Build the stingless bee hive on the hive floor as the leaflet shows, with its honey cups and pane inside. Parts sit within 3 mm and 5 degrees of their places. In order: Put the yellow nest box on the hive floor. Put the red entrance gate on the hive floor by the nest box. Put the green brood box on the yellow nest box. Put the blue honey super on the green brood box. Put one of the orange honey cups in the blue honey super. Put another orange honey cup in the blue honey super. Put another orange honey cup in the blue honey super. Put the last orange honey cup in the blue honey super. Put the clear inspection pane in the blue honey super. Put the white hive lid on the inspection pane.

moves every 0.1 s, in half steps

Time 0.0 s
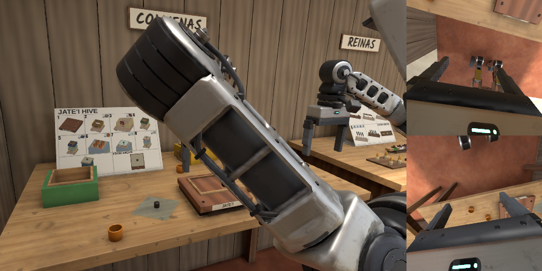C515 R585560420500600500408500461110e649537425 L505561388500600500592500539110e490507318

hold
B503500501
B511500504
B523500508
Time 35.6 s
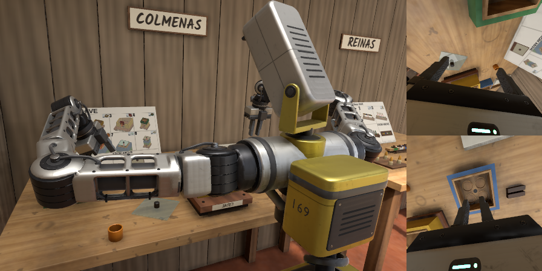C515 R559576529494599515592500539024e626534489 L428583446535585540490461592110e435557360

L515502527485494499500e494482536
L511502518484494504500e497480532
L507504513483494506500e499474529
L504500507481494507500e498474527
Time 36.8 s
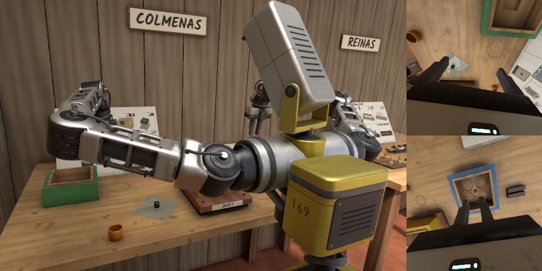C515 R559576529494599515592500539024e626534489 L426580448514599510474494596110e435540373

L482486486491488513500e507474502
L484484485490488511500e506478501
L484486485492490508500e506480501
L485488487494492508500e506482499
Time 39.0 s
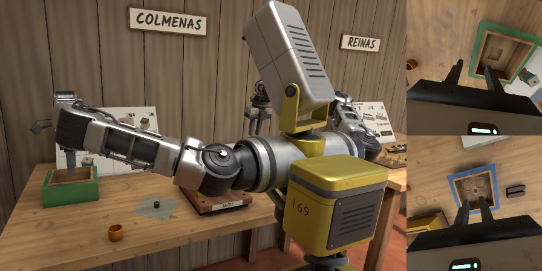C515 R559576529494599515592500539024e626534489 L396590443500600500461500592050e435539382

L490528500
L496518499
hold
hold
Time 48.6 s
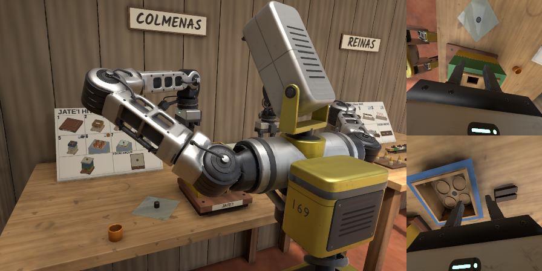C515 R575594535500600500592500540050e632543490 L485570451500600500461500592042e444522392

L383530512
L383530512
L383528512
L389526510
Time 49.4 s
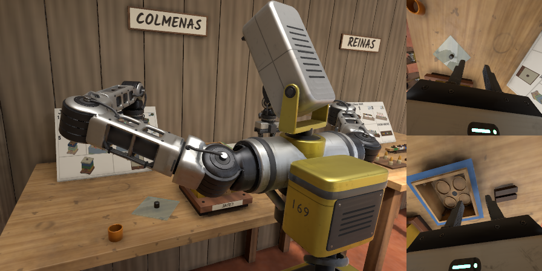C515 R575594535500600500592500540050e632543490 L444580454500600500461500592042e437534383

hold
hold
L500500500
R500502500
R500516502
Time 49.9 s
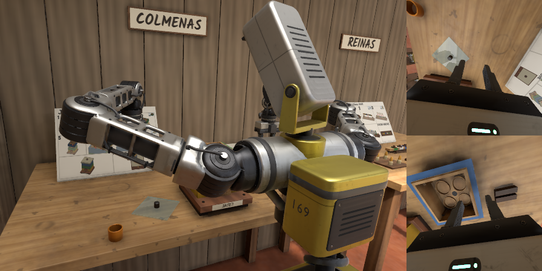C515 R575594535500600500592500540050e632543490 L443580455500600500461500592042e437534383

R500532502
R502548501
R504556499
R502556501
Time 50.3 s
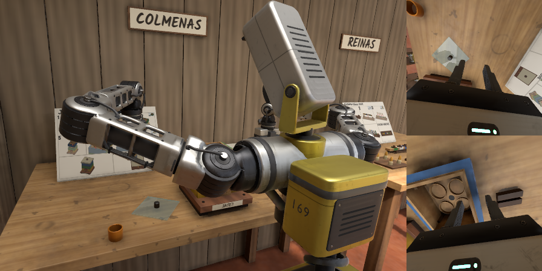C515 R575603535500600500592500540050e633547491 L443580455500600500461500592042e437534383

R500548502
R500536500
R500522500
R500512500
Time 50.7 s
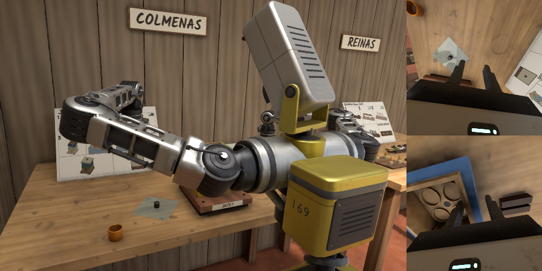C515 R575612535500600500592500540050e633551491 L443580455500600500461500592042e437534383

hold
hold
R500498500500500498460
R500498500500500498460
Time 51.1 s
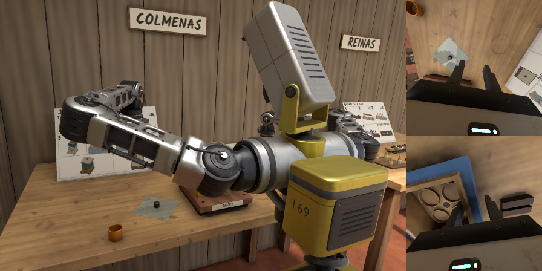C515 R575612535500600500592500540032e632551491 L443580455500600500461500592042e437534383

R500500500500500500468
R500500500
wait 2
R498484499
R496464499
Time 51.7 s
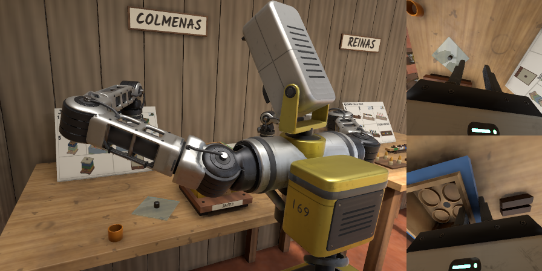C515 R576611535501600500592499540022e632550491 L443580455500600500461500592042e437534383

R494436499
R497412497
R499390496e498454492
R499378496e490446492
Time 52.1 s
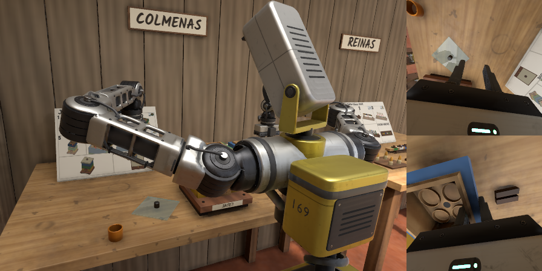C515 R575594534501600500592499540022e632543490 L443580455500600500461500592042e437534383

R495372497e485446489 L500500500
R493376496
R485390481
R472410460
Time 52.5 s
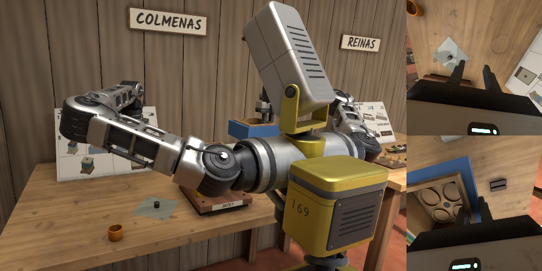C515 R573569533501600500592499540022e627533489 L443580455500600500461500592042e437534383

R452442436
R435470417
R428486408
R428490408
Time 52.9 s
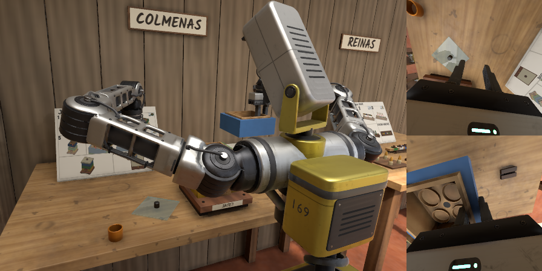C515 R561561516501600501592498539022e623527487 L443580455500600500461500592042e437534383

R428494406e468480495
R426496407e462478495
R426498405e453478495
R425498403e447478492
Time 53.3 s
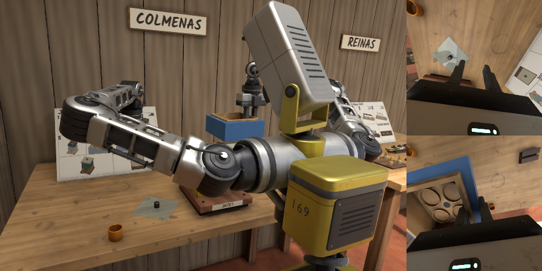C515 R545560496501600501592498539022e614523486 L443580455500600500461500592042e437534383

R429496402e443478487
R432494405
R439496418
R450502438
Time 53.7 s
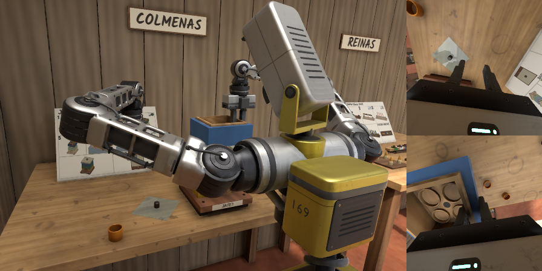C515 R531560477502600501592498540022e601518483 L443580455500600500461500592042e437534383

R469512464
R486520483
R495514495
hold
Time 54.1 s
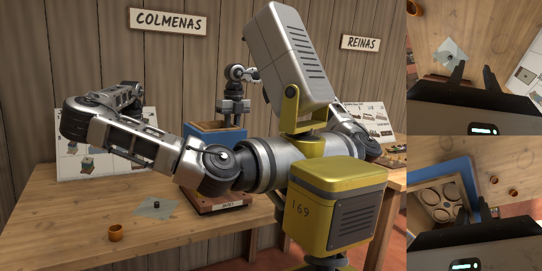C515 R527564471501600500592499540022e596518483 L443580455500600500461500592042e437534383

R500498500
hold
R500498500499500504500
hold
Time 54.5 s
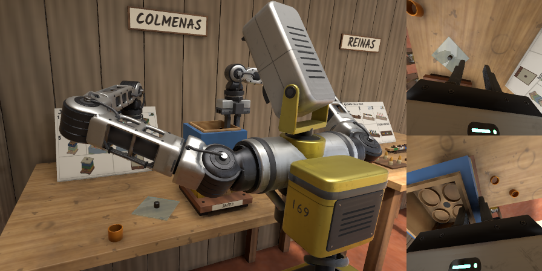C515 R527564471500600500592500540022e597519483 L443580455500600500461500592042e437534383

R500496500499500502500
hold
R497502503
R495508505499500502500
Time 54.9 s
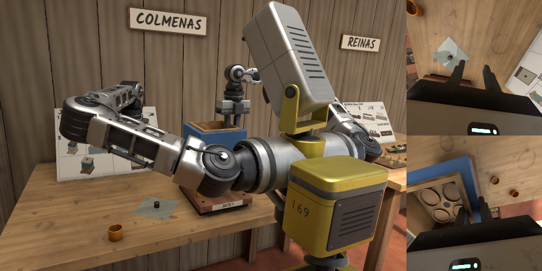C515 R526564472501600500592500540022e597519483 L443580455500600500461500592042e437534383

R497512503
R498512500
R498510500
R496508501499500502500
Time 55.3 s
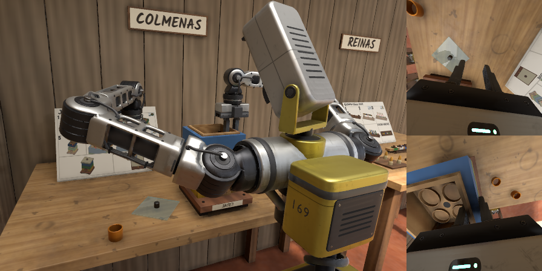C515 R526567472500600500592500539022e597520484 L443580455500600500461500592042e437534383

R496508501
R496508501
hold
hold
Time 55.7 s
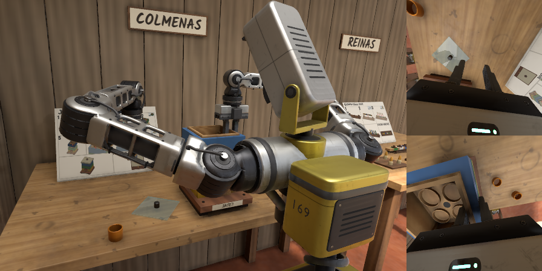C515 R525569472500600500592500540022e596521484 L443580455500600500461500592042e437534383

hold
R499500502
R499498502
R500498502
R502498501
R502500501
R502502500
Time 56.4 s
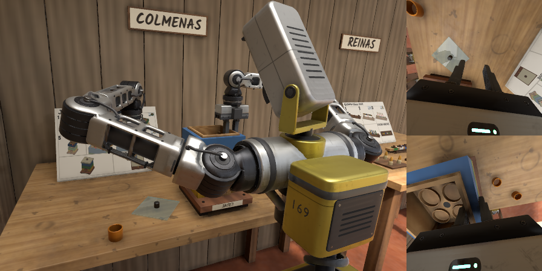C515 R526569473500600500592500540022e597521484 L443580455500600500461500592042e437534383

hold
hold
hold
R500498500
R500498500499500502500
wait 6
R500500500500500500518
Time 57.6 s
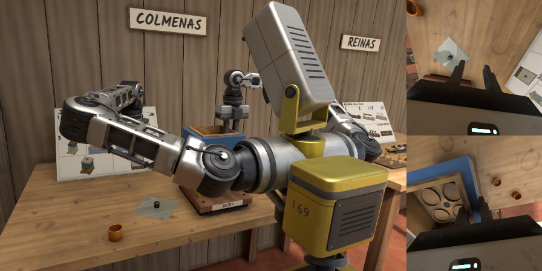C515 R526569473500600499592500540022e597521484 L443580455500600500461500592042e437534383

hold
hold
hold
hold
hold
